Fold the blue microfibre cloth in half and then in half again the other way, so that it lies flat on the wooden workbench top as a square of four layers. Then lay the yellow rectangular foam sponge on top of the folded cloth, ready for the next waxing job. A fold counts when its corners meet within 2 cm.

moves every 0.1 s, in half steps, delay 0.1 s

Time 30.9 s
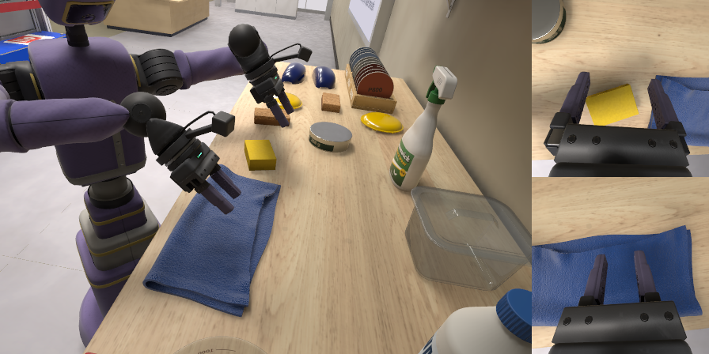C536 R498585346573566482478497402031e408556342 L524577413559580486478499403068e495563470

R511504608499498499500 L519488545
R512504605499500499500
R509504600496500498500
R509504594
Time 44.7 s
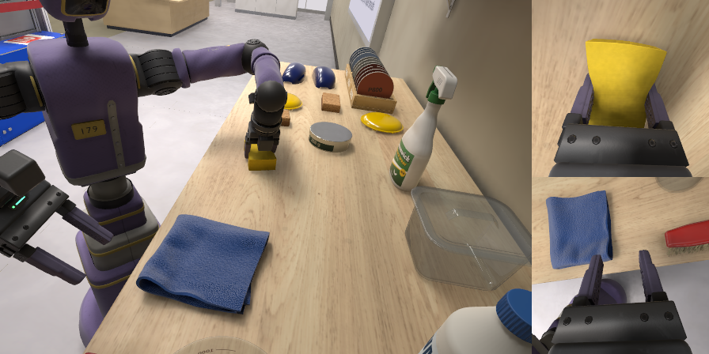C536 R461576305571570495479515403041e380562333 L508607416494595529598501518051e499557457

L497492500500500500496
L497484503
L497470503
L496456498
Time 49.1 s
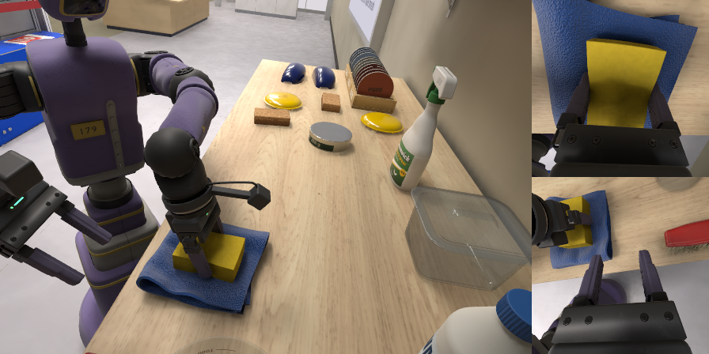C536 R461576305571570495479515403041e379562333 L491602329529596493479500402066e472557389

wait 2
L497498508
L497488508
L500474508
L500456508
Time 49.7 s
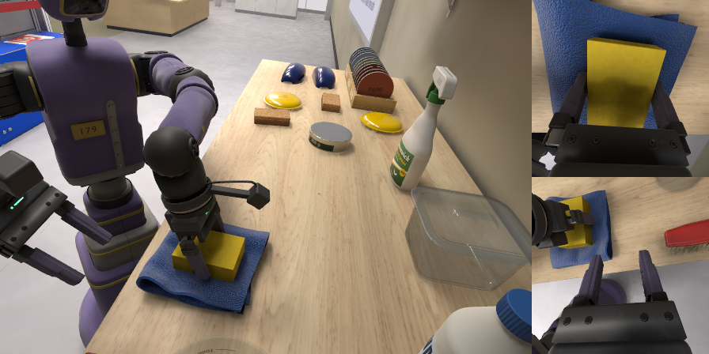C536 R461576305571570495479515403041e379562333 L491601329529596493479500402068e472556389

L498442510
L498436510
L499432514
L502434523
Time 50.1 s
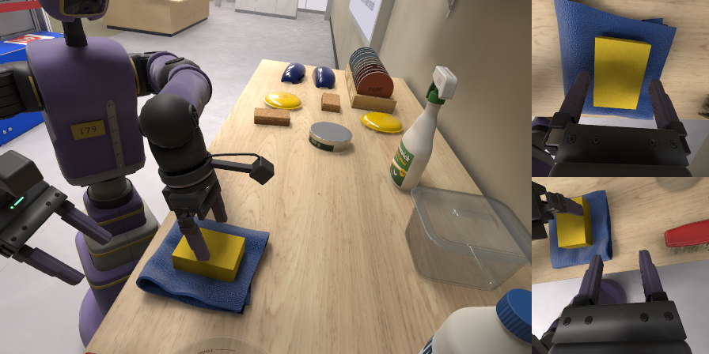C536 R461576305571570495479515403041e379562333 L491589329528596493479500402068e467552387

L507446537
L509458551
L513462559
L516464569500500500500
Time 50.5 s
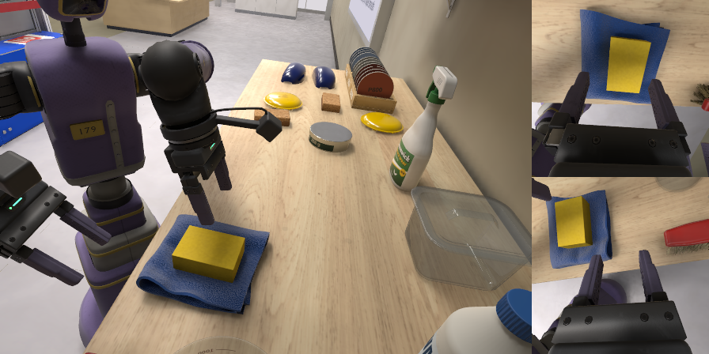C536 R461576305571570495479515403041e379562333 L492576334529596493479499402068e471545392

L517466582e557472567
L514476566
L505490533
hold
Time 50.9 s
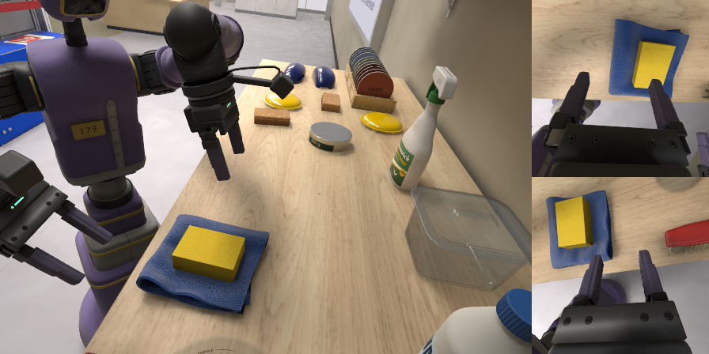C536 R461576305571570495479515403041e379562333 L496569348529595493478499402068e483539406

hold
hold
hold
L500500506
L501502507
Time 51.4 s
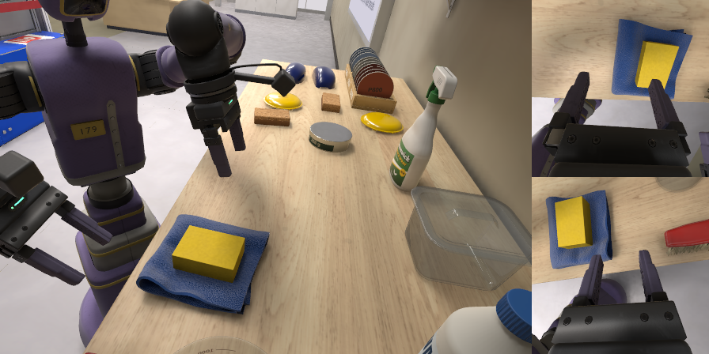C536 R461576305571570495479515403041e379562333 L496569349529596493479500402068e484539407

L500502508
hold
L500498506
hold
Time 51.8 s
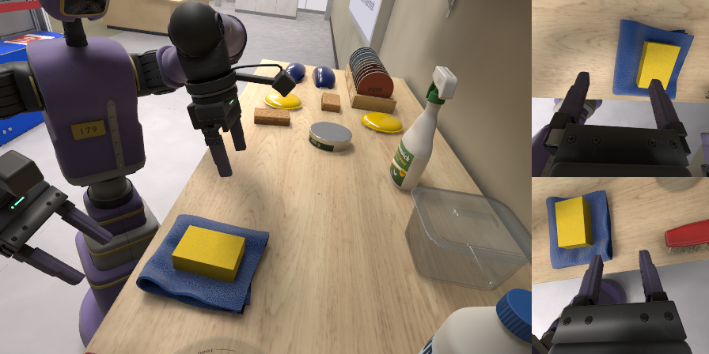C536 R461576305571570495479515403041e379562333 L496569349529596493479500402068e484539407

hold
hold
hold
hold
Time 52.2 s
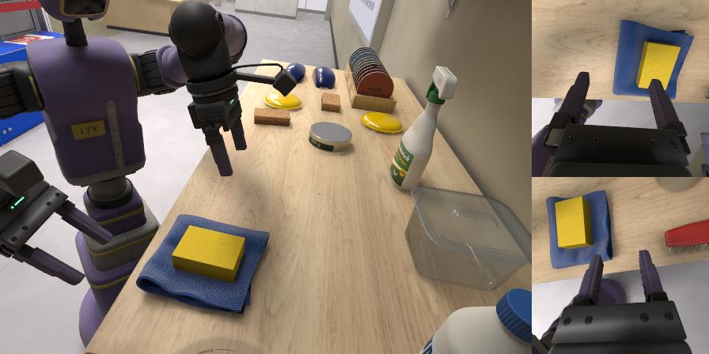C536 R461576305571570495479515403041e379562333 L496569349529596493479500402068e484539407

hold
hold
hold
hold
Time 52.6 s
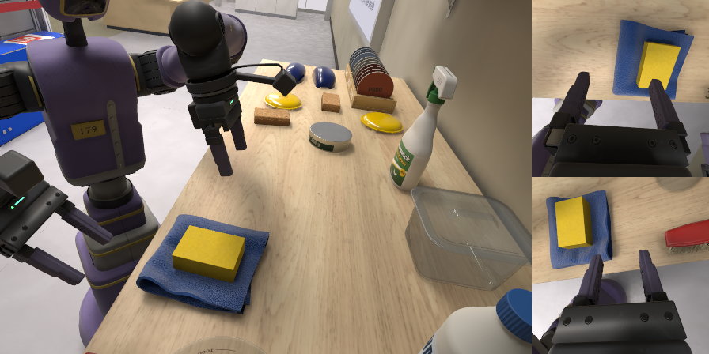C536 R461576305571570495479515403041e379562333 L496569349529596493479500402068e484539407

done
